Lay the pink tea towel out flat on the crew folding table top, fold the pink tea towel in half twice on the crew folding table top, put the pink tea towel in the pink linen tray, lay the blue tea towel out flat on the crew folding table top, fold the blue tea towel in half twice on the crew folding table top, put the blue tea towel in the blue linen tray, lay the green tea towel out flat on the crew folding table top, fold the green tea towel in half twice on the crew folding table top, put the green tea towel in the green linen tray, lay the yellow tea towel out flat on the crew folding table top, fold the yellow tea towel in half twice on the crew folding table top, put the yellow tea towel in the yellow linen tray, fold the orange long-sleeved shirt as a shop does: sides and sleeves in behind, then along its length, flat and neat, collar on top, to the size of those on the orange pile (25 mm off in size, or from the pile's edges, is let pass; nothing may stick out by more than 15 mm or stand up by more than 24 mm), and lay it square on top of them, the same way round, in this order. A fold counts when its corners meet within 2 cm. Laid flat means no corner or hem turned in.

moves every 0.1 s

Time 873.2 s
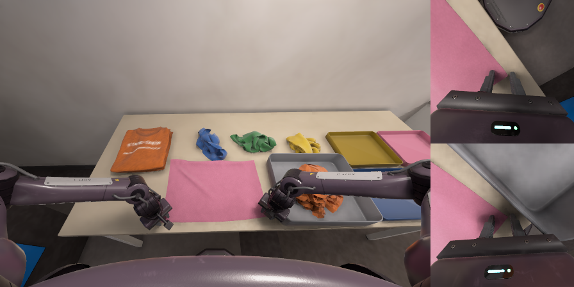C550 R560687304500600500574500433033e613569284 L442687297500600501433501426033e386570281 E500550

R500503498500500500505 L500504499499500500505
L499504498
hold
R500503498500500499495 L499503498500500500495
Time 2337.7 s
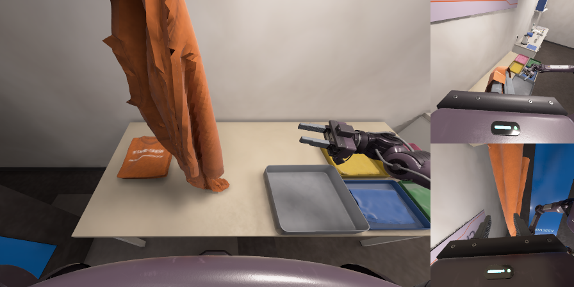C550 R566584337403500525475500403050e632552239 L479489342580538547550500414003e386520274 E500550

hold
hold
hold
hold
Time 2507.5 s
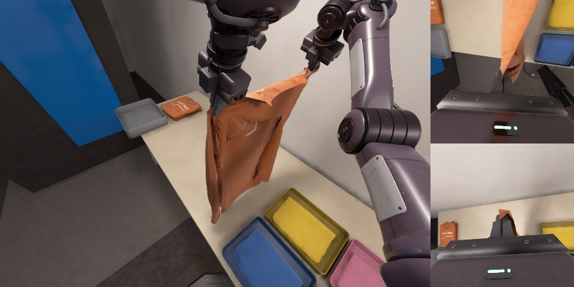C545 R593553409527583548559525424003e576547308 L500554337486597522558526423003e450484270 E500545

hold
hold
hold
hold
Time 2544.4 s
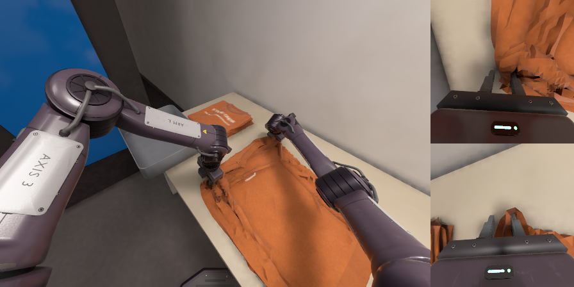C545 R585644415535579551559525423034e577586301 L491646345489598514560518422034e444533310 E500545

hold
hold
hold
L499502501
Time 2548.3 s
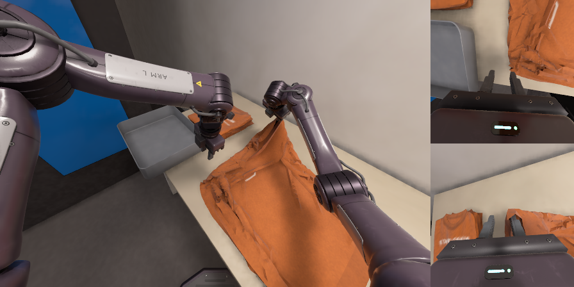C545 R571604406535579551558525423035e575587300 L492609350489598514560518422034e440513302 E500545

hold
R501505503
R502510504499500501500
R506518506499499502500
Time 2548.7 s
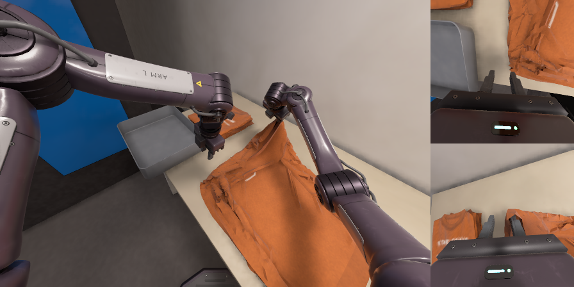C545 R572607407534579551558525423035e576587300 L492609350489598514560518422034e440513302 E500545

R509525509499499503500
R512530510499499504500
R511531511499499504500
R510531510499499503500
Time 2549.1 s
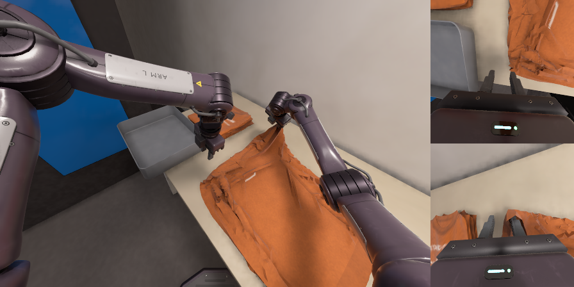C545 R577620411528582550558527423035e578586300 L491609350489598514560518422034e440513302 E500545

R509530509499499503500
R507531506
R505530504500499501500
R504530502
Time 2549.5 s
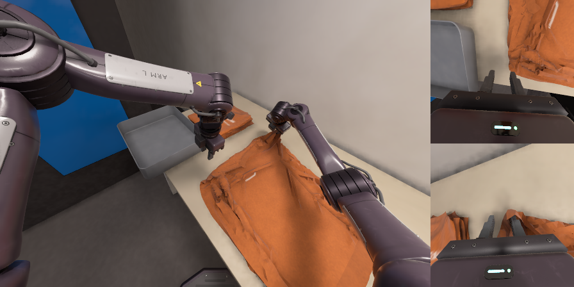C545 R581633413526583549558528424035e579586300 L491609350489598514560518422034e440513302 E500545

R503528501
R501522500
R499514498
R496501494
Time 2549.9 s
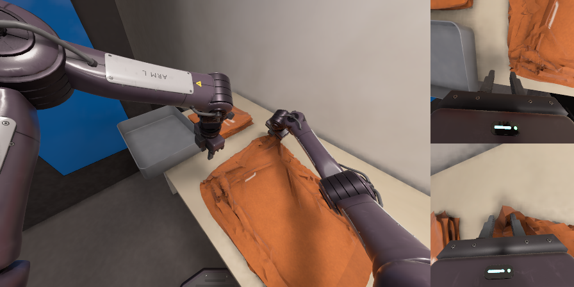C545 R581640412525583549558528424035e579587299 L491609350489598514560518422034e440513302 E500545

R494490491
R493483489e506510491
R493481488
R493482489
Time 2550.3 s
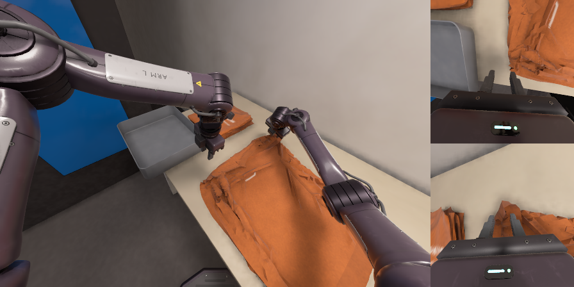C545 R579633408525583550558528424035e581592295 L491609350489598514560518422034e440513302 E500545

R494483490
R496488493
R497494496
R498498498
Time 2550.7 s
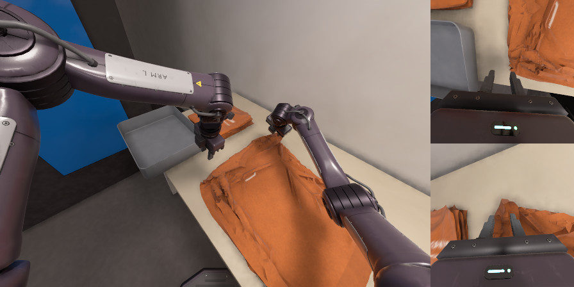C545 R577627404525583550558528424035e581593294 L491609350489598514560518422034e440513302 E500545

hold
hold
hold
Re503496501
Re507490504
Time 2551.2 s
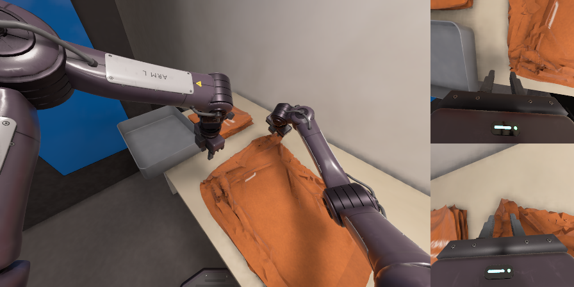C545 R577627404525583550558528424035e581593294 L491609350489598514560518422034e440513302 E500545

R499501502e510485506
Re510483506
Re510482506
Re510481505
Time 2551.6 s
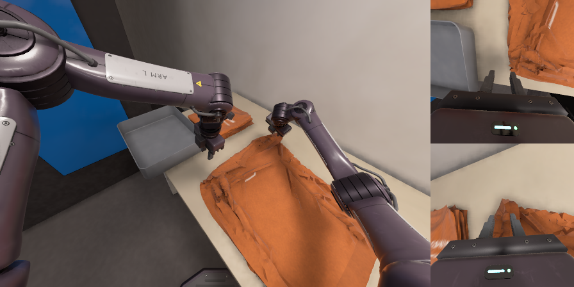C545 R577627404526583550558528424035e585586297 L491609350489598514560518422034e440513302 E500545

Re510480505
Re509480505
Re509481505
Re508480504
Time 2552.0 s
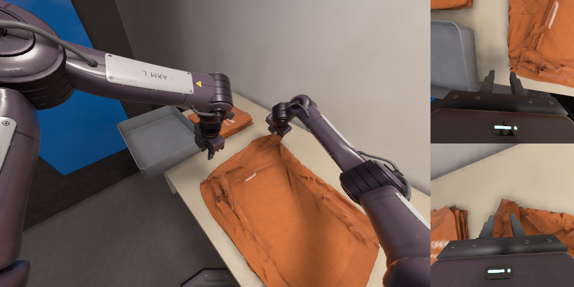C545 R577627404526583550558528424035e588578299 L491609350489598514560518422034e440513302 E500545

R499501500e507480504
Re506480503
Re505481503
Re505480503
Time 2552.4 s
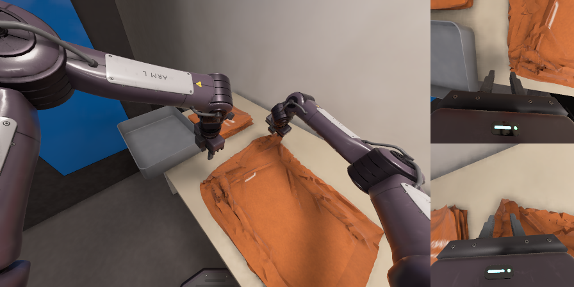C545 R577628404526583550558528424035e590570301 L491609350489598514560518422034e440513302 E500545

Re504481503
Re502480503
Re502480502
Re501481502
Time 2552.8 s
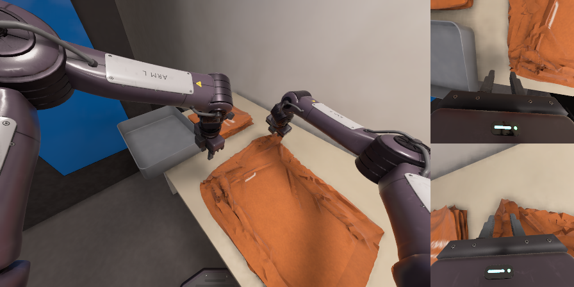C545 R577628404526583550558528424035e590561303 L491609350489598514560518422034e440513302 E500545

Re501481502
Re499481502
Re498481502
Re497481502
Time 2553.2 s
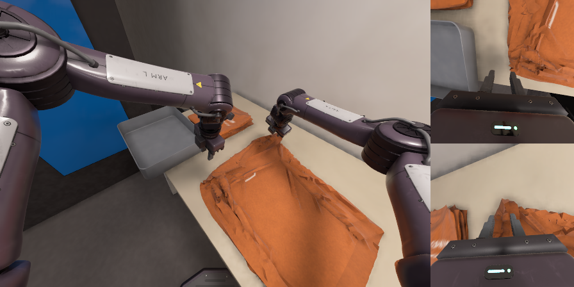C545 R577628404526583550558528424035e588553305 L491609350489598514560518422034e440513302 E500545

Re497482501
R500497499500501501500 L496499500500501499500
R500494496499501503500e508490494 L492498498
R500486489498502507500e516488490 L484494494499502498500
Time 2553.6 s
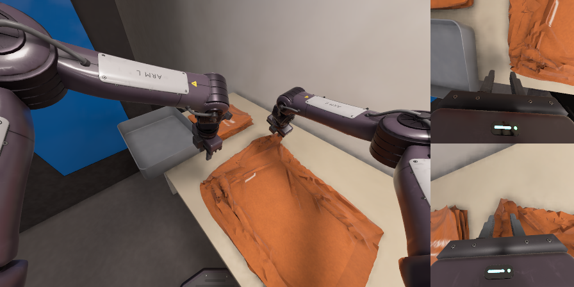C545 R577626402523584549556529423035e588547304 L489608349490599514559517421034e438512301 E500545

R499473483498504511500 L475488491498504497500
R500466477498505513500 L468484488497505497500
R500463475498506514500 L466483487497505497500e467486484
R501465473497506514500 L465485487497506497500e467488481
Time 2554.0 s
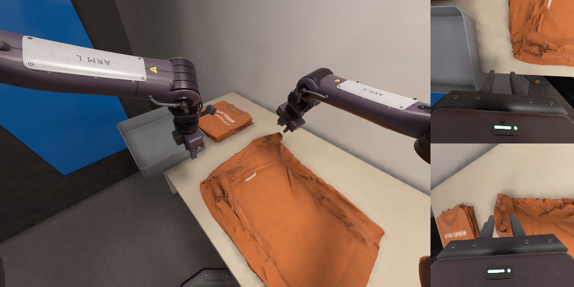C545 R578610392510589545543537418035e599540297 L476600344496599511553511416034e422508295 E500545

R500466473497506514500 L464485489498507497500e467491480
R500474472496507511500 L460489492498508498500e469494479
R501483471495508508500 L457494495498510499500e473496480
R502491471495508505500e515495482 L455498498499512500500
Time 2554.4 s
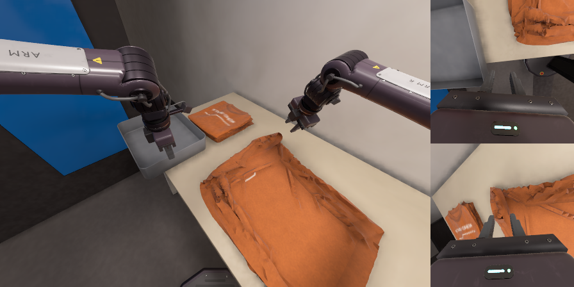C545 R578600381501591540530538413035e609537288 L461596340500600509543508410034e406506286 E500545

R504494471495508504500e514491481 L454499500500513501500e474506484
R504495471495508503500e512488480 L452499500500513502500e474510485
R504495470495508503500e511487480 L452499500500513502500e478507482
R503495470495508503500e510487479 L452499500500513502500e482503481
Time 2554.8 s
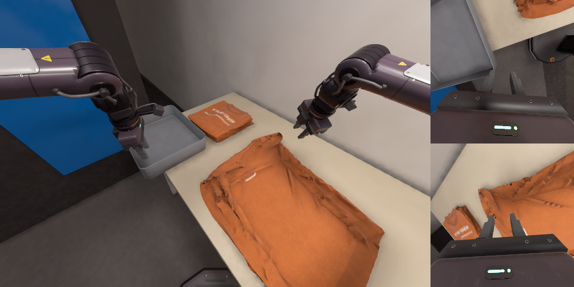C545 R581596366501594534515533407035e614532280 L438594339500600509522509403034e394510277 E500545

R503495470495509503500e509488479 L453499499500513502500e484502481
R503496472495508503500e509491480 L456499499500513501500e486503482
R504496474495507502500e509494481 L458500500500512501500e488503484
R503497480496506502500e507497485 L467501500500509501500
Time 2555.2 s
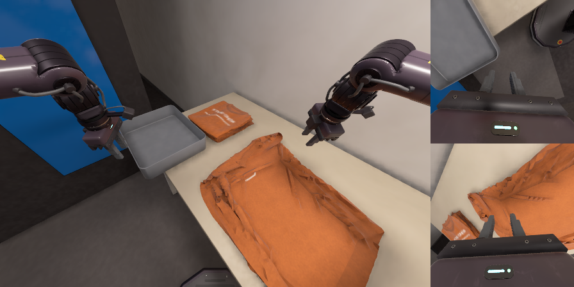C545 R583594354500596527503527404035e617528273 L420593339501600509504509401034e386513268 E500545

R501499488 L478501501500506501500
R500500496499502500500 L489502501
R500501500499501500500
hold
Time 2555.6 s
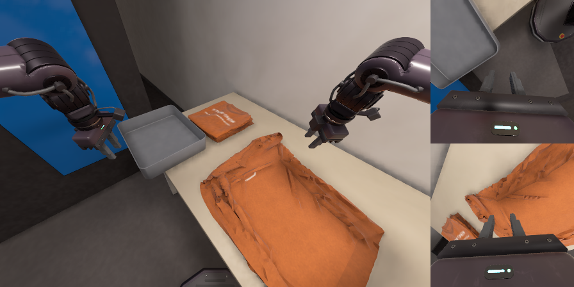C545 R583594351500597526500526403035e618527271 L416593338500600509500509400034e384514266 E500545

hold
hold
B500501497
B500503489
B500506478
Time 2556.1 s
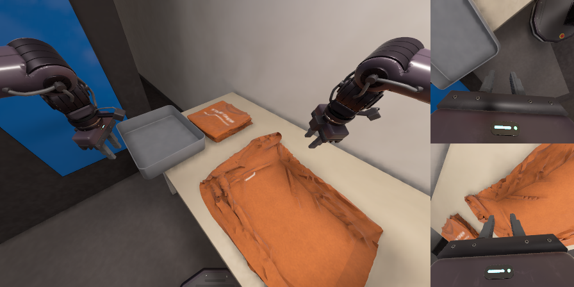C545 R583593351500597526500526403035e618527271 L416593338500600509500509400034e384514266 E500545

B500509468
B500511459
B500513451
B501516443
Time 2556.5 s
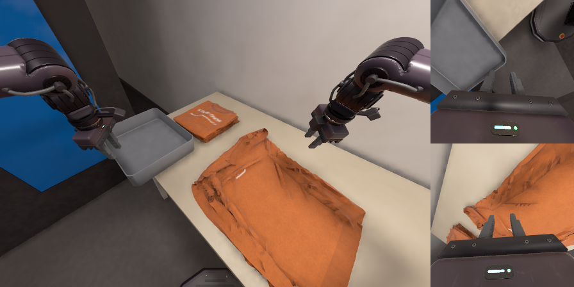C545 R583593351500597526500526403035e618527271 L416593338500600509500509400034e384514266 E500545

B501518436
B501519430
B501520426
B502521422
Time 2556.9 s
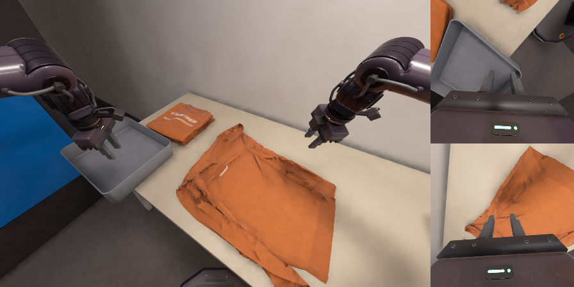C545 R583594350500597525500525403035e616527269 L415593338500600509500509400034e382514264 E500545

L495501497500500500500 B501522421
B501522421
B501522422
B501520424
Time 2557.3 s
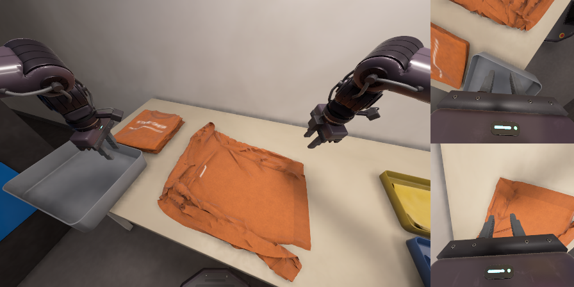C545 R582593350500597526500526403035e616527270 L415593338500600509500509400034e382514264 E500545

B501519428
B501518433
B501516438
L497501498 B500515445
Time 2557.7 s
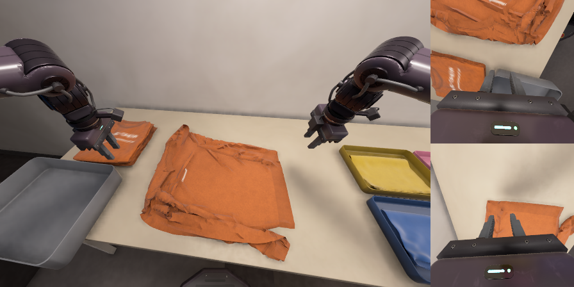C545 R582594350500597526500526403035e616527269 L415593337500600509500509400034e382514264 E500545

B500513453
B500510462
B500507472
B500505482
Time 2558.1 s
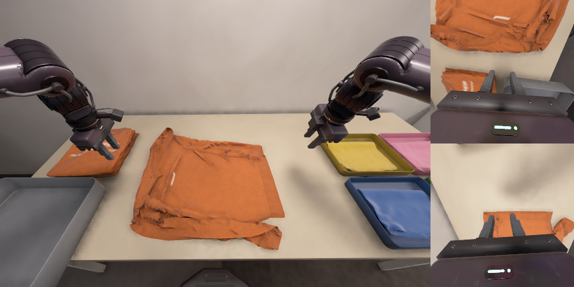C545 R582594350500597526500526403035e616527269 L415594337500600509500509400034e382514264 E500545

B500503491
hold
hold
hold
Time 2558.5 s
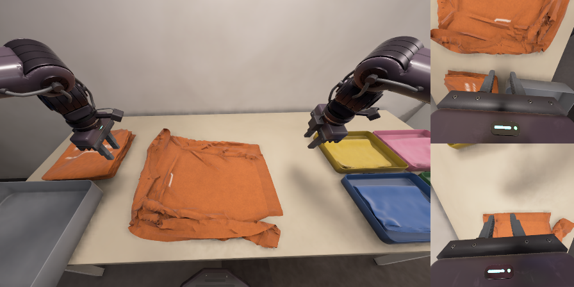C545 R582594350500597526500526403035e616527269 L415593337500600509500509400034e382514264 E500545

hold
E500504
E500520
E500537
E500542
